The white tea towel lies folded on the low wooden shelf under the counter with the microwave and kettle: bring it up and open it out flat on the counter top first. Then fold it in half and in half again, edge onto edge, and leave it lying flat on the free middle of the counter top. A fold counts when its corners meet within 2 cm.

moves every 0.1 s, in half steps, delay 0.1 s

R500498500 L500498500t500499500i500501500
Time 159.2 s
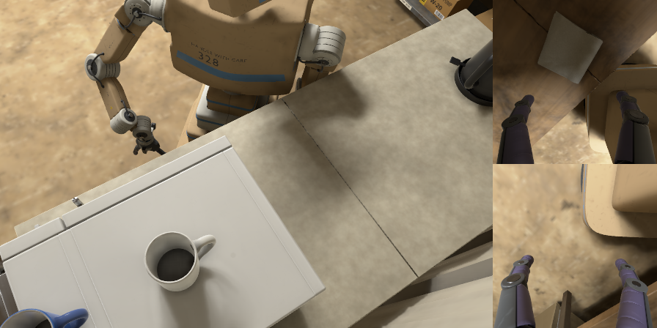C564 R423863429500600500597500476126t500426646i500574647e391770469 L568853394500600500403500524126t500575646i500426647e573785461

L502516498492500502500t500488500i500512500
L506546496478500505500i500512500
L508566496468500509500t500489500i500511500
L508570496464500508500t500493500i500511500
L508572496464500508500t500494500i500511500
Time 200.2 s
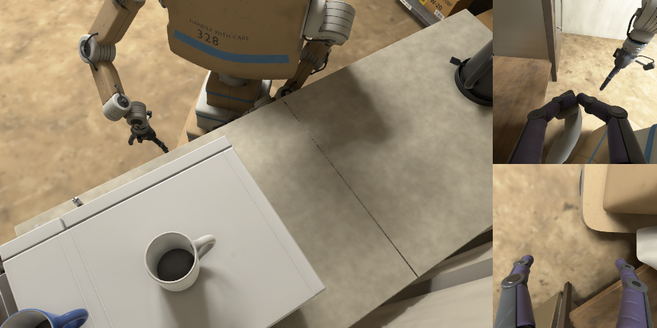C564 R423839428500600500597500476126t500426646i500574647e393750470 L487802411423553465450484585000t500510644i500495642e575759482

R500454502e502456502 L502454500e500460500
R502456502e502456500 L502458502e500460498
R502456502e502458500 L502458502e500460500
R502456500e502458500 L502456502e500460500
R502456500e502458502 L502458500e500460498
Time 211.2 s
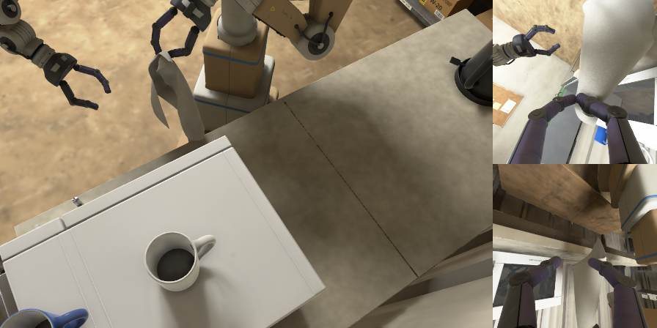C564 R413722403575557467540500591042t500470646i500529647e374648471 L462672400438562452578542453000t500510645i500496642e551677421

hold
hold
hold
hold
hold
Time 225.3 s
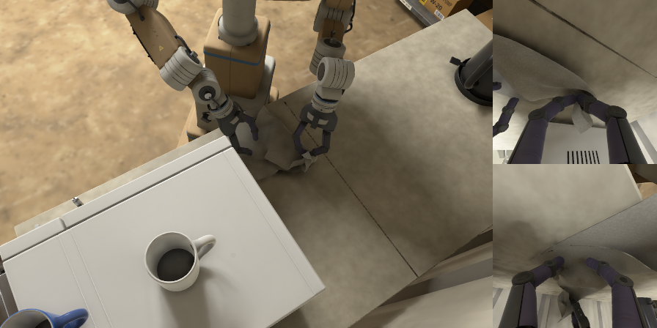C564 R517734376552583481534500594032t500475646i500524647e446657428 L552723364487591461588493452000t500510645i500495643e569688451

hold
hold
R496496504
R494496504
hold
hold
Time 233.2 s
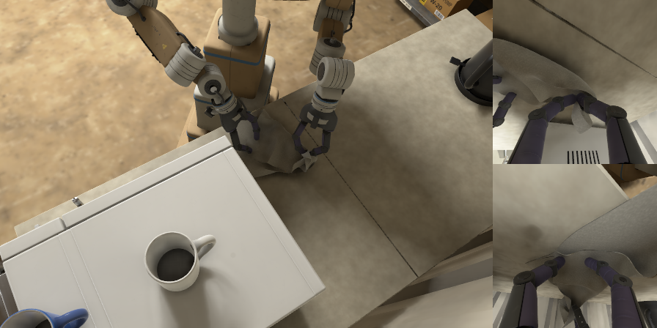C564 R518736378548584476543501590030t500477646i500523647e444660430 L552723364487591461588493452000t500510645i500495643e569688451

Rt500499500i500494500
Ri500494500
Ri500494500
Ri500494499
Ri500494499
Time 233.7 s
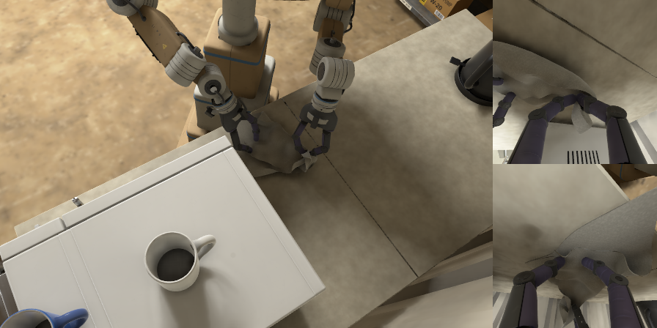C564 R518736379548584477543500590024t500477646i500518647e445660430 L552723364487591461588493452000t500510645i500495643e569688451

Ri500494499
hold
R498504504i500495500
Ri500495500
Ri500495500
Ri500494500
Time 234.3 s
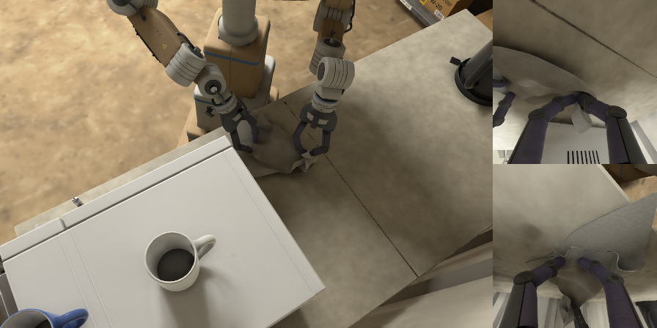C564 R518736379548584477543500590018t500477646i500512647e445660430 L552723364487591461588493452000t500510645i500495643e569688451

Ri500494499
Ri500494499
Ri500494499
Ri500494500
Ri500495500
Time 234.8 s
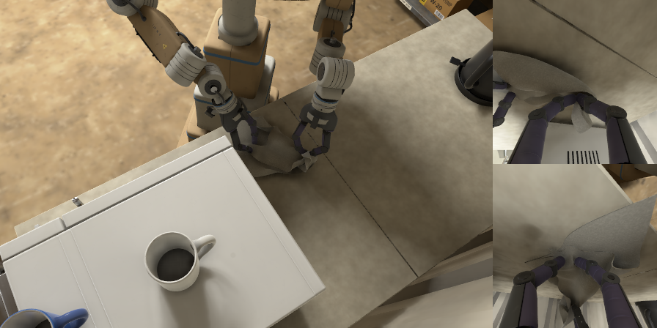C564 R518736378548584477543500590013t500477646i500506647e445660430 L552723364487591461588493452000t500510645i500495643e569688451

Ri500494500
Rt500507498i500490495
Rt500517494i500478487
Rt500525490i500470478
Rt500523490i500472479
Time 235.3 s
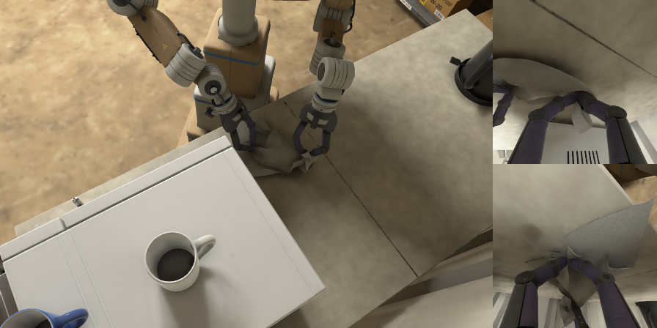C564 R518736378548584476543500590001t500481645i500498644e445660430 L552723364487591461588493452000t500510645i500495643e569688451

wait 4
R498500504
R498498504
hold
hold
hold
R498480504
R498464506
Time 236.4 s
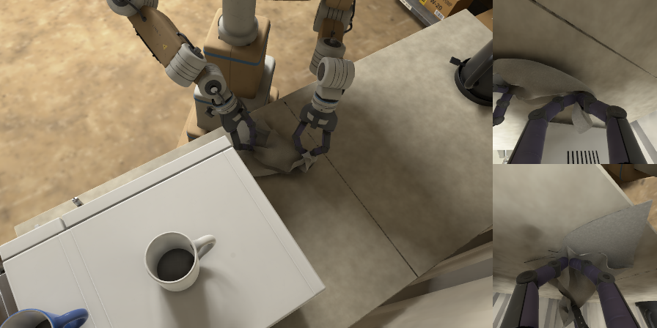C564 R518736379548585477543500590000t500483644i500498644e445660430 L552723364487591461588493452000t500510645i500495643e569688451

R498454506
R498454508
R500454508
R500456506
R500472504
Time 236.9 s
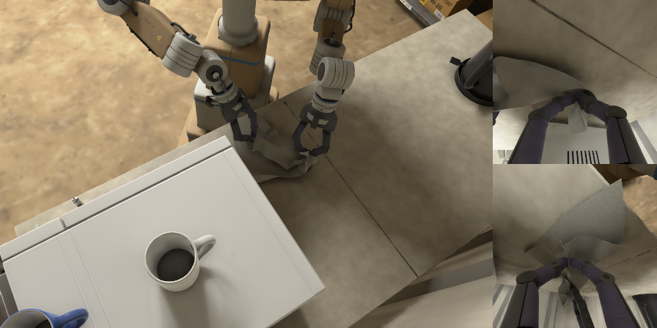C564 R518725380548585477543500590000t500483644i500498644e440658428 L552723364487591461588493452000t500510645i500495643e569688451

hold
R500496504
hold
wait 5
R502482508498502496500 L502478496501474514500
R505466512494502492500 L509460488503448526500
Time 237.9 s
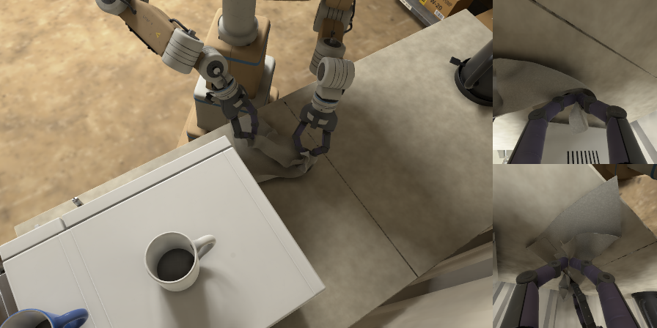C564 R518723380548585477543500590000t500483644i500498644e440657428 L552723364487591461588493452000t500510645i500495643e569688451

R507458514494502490500 L509450486505436532500
R507458514495502488500 L511452486505436532500t500479488
R507458514495502488500 L511452486505436532500
R507458514495502488500 L509452486505436532500
R507458516495502488500 L509452486505436532500
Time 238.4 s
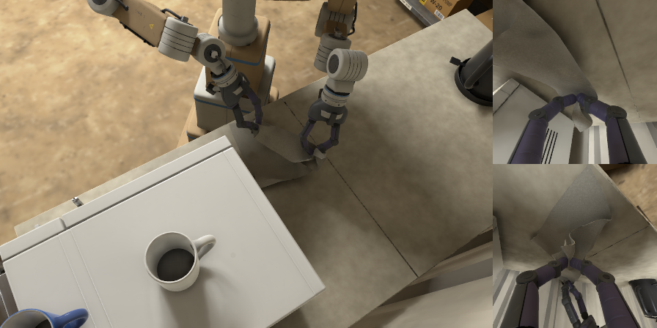C564 R520713383555579472545500589000t500483644i500498644e434660429 L555712360484589457598520504000t500510645i500496643e571688446

R507460516494502490500 L511452486505436532500
R507460516494502490500 L511452486505436532500
R507460514495502488500 L511452486504436534500
R513458517495500486500 L513452489504434540500e521492469
R521458519493498486500 L516452495502436546500
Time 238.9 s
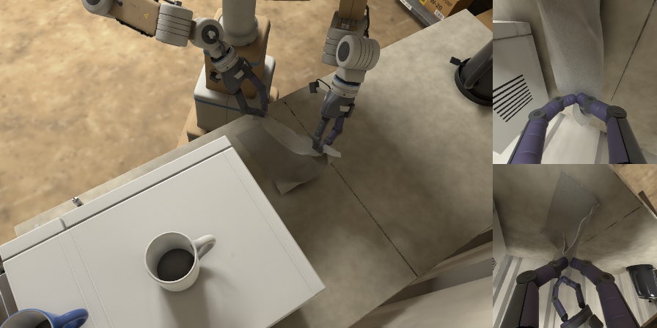C564 R523703386562571467547500588000t500483644i500498644e430662431 L557700356484586452569544557000t500510645i500496643e578687437

R525458519493498486500 L516454499502436548500
R525458519493498486500 L514454501502436548500
R525458519493498486500 L516454499502436548500
R525458519493498484500 L516454499500436548500
R525460519493498484500 L514454499500436548500
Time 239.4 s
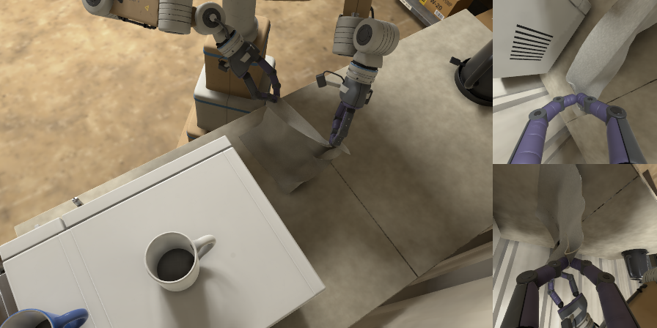C564 R530692390571561464546500589000t500483644i500498644e430664433 L562688354479579443503559581000t500509645i500496643e580686434

R525458519493498486500 L512454501502436548500
R525458519493498486500 L514454499502436548500
R525460519493498486500 L516456499502438548500
R531462521493496486500 L524458503502444550500
R535466524493496486500 L532464505502454548500e504496490
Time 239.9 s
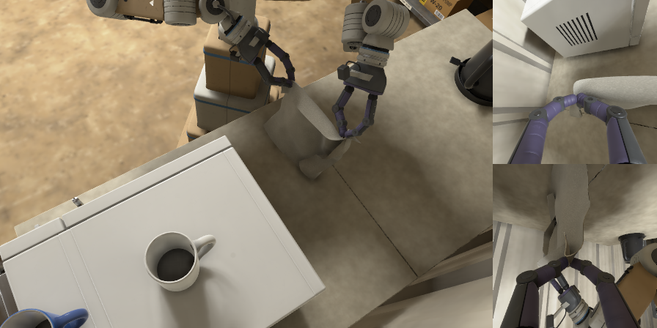C564 R538681393578549461544500590000t500483644i500498644e431666435 L566677353482571432435543563000t500510645i500497643e586684433

R537468526495496488500 L538466508502460546500
R537468526495496488500 L540466508502460546500
R537468526495496488500 L538468508504460546500
R533472524495498488500 L536470508504462544500
R519482517 L522480503501476526500
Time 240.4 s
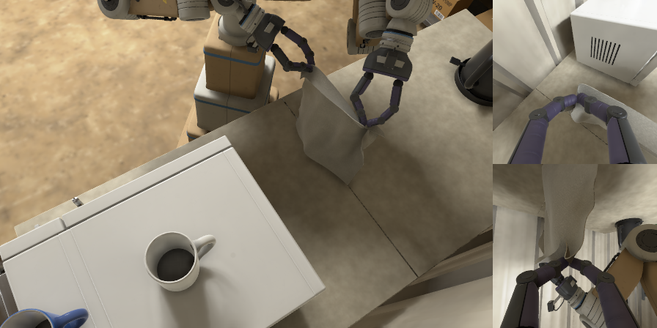C564 R547674398584539462541500591000t500483644i500497644e437668437 L574669355479566428407510536000t500510645i500497643e587683430

R505492512498498498500 L508490500
L502496498500496500500
L500498498
hold
hold
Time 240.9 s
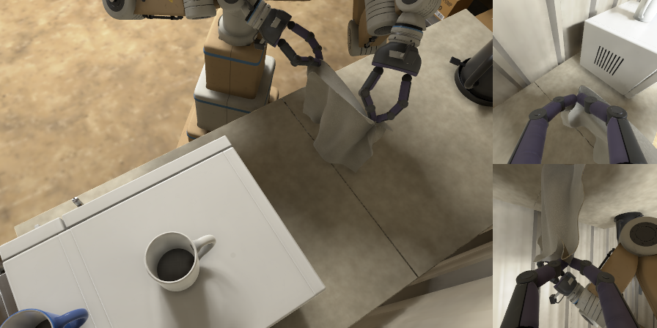C564 R551670399586534462541500591000t500483645i500497644e439669437 L578666356478563426403493523000t500510645i500496643e588683429

hold
hold
hold
hold
hold
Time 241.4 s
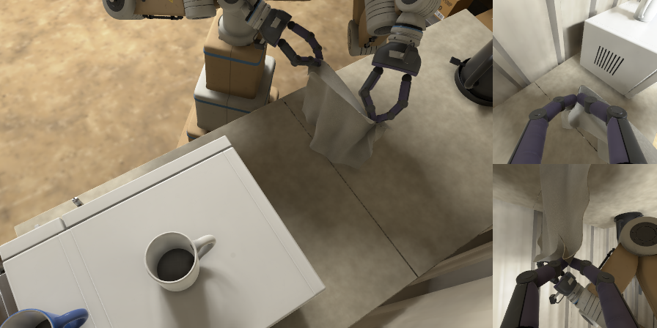C564 R551670399586534462541500591000t500483645i500497644e439669437 L578666356478563426403493523000t500510645i500496643e588683429

hold
hold
hold
hold
hold
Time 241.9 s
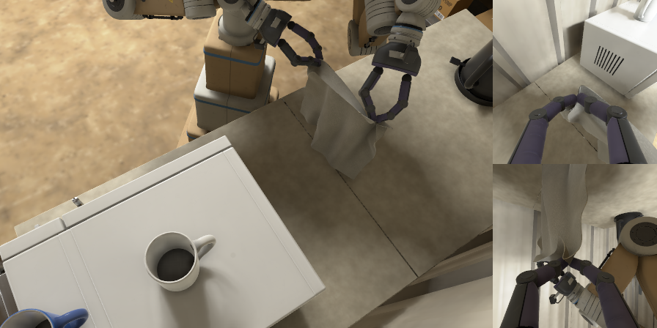C564 R551670399586534462541500591000t500483645i500497644e439669437 L578666356478563426403493523000t500510645i500496643e588683429

hold
hold
hold
hold
hold
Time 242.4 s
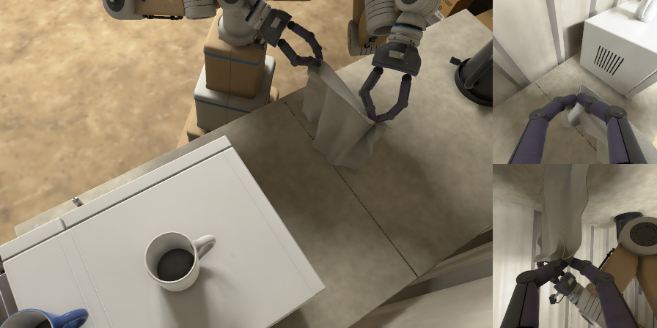C564 R551670399586534462541500591000t500483645i500497644e439669437 L578666356478563426403493523000t500510645i500496643e588683429

hold
hold
hold
hold
hold
